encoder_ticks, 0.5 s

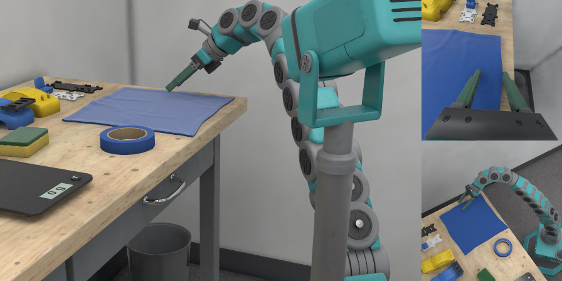R joints 12 12 -2 6 41 30 137, 734 120 934, 50 54 -68, 74 -68 0, 50. Torso joints 215. Camera -732 643 1325, 87 -37 -33, -39 -92 0
2180,2181,2021,2112,2515,2388,3606,50,215

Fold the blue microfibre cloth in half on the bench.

2178,2174,2019,2129,2516,2376,3579,50,215
